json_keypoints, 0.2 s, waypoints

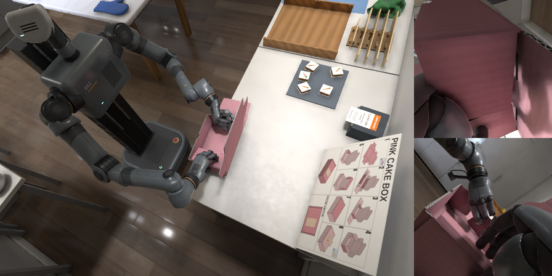R 656 -113 876, 21 43 -88, -14 90 41, 35, tips 17 22 124, 26 75 124, 6 72 125, -14 68 121. L 672 111 851, 91 11 -39, -13 99 -3, 0, tips 15 -35 108, 24 -49 109, 6 -45 63, -14 -43 57. Base. Camera 923 -342 1768, -33 33 -89, 89 43 -17
{"right": {"points": [631.0, -165.4, 980.8, 659.6, -138.1, 864.2, 652.0, -88.3, 887.1], "thumb": [17.0, 22.1, 123.9], "index": [26.1, 75.4, 124.4], "middle": [5.6, 72.4, 124.8], "ring": [-14.5, 68.3, 121.0]}, "left": {"points": [562.1, 98.0, 898.1, 670.5, 120.9, 850.9, 673.1, 101.0, 851.4], "thumb": [15.4, -35.0, 108.0], "index": [24.1, -49.2, 108.5], "middle": [5.6, -45.0, 63.0], "ring": [-13.6, -43.2, 56.8]}, "base": [0.0, 0.0, 0.000]}

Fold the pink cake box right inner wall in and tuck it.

{"right": {"points": [625.6, -129.2, 978.7, 661.8, -133.3, 861.2, 656.9, -80.1, 870.3], "thumb": [16.3, 22.7, 123.0], "index": [26.1, 74.8, 124.3], "middle": [5.6, 71.9, 124.8], "ring": [-14.7, 68.7, 121.0]}, "left": {"points": [561.5, 99.1, 886.4, 671.9, 122.8, 844.4, 674.4, 102.6, 844.7], "thumb": [21.3, -57.3, 93.0], "index": [22.3, -29.8, 91.4], "middle": [5.6, -45.1, 63.9], "ring": [-13.5, -43.2, 56.8]}}
